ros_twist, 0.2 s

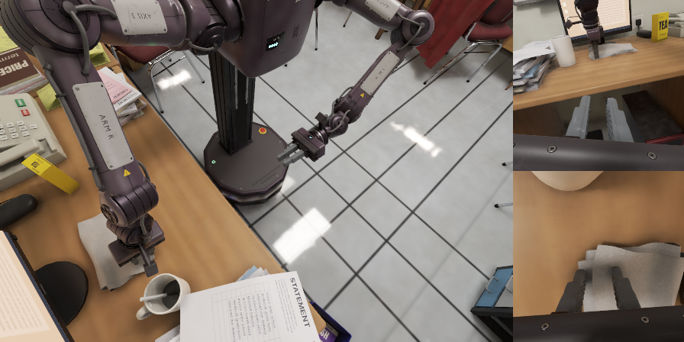R 326 -636 22, 0 -25 -97, 0 -97 25, 32. L 359 -159 80, -9 -99 -14, -96 12 -25, 19. Camera 577 -499 712, -33 34 -88, 64 77 6

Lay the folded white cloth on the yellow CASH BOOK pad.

right_twist: {linear: {x: 0.000, y: 0.000, z: 0.000}, angular: {x: -0.01, y: 0.00, z: -0.01}}
right_gripper: {position: 0.032}
left_twist: {linear: {x: 0.000, y: 0.000, z: 0.000}, angular: {x: 0.00, y: 0.00, z: 0.00}}
left_gripper: {position: 0.019}
